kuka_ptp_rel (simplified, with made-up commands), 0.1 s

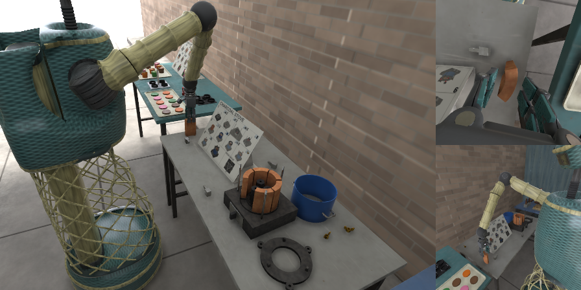R joints 117 -7 40 104 -64 -36 -82, 596 158 126, 0 0 -100, 21 98 0, 51. Torso joints 705. Base. Camera 14 -1231 892, 41 73 -54, 88 -47 3

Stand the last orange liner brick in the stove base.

PTP_REL {A1 -0.31, A2 -0.28, A3 -0.26, A4 -0.18, A5 -0.43, A6 0.17, A7 0.41}
